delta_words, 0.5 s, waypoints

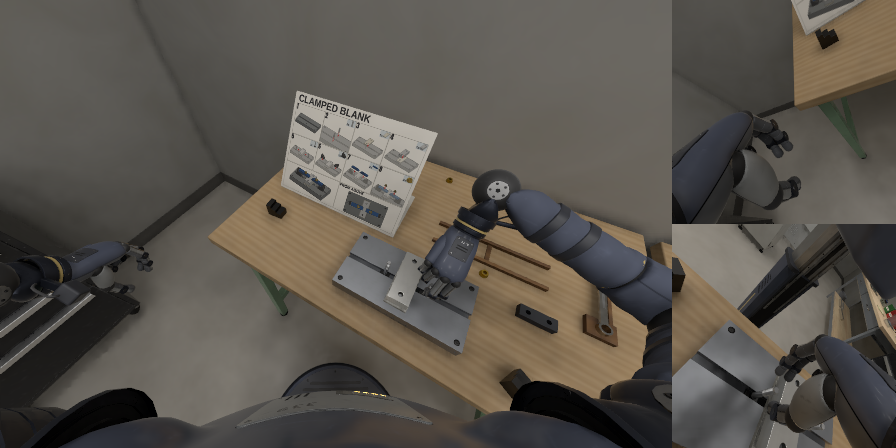R 217 499 211, -13 99 4, -50 -3 -87, 32, tips 14 24 124, 23 70 126, 7 71 126, -10 41 66, -21 39 59. L -434 491 220, 0 100 0, -15 0 -99, 32, tips 15 -24 124, 24 -71 125, 6 -71 125, -10 -40 66, -21 -39 59. Base. Camera 602, 0 80 59, 100 0 0

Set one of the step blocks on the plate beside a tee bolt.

R right 8 up 8 away 1 tipnear 1 cw 6t500500500m500500500r500500500l500500500 L right 12 down 1 away 13 cw 1 open 11t500510500i500491500m500491500r500500500l500500499 B500500500
